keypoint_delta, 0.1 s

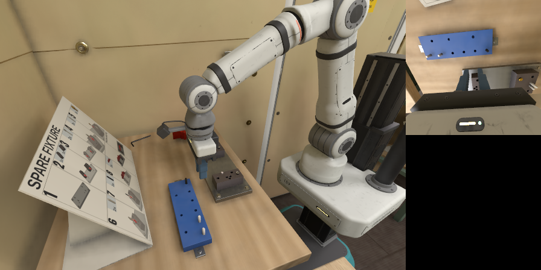R -13 374 412, 1 100 1, -30 0 95, 20. Camera 473, -1 53 85, 100 2 0

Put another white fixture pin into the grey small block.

R495505443501500498501501498
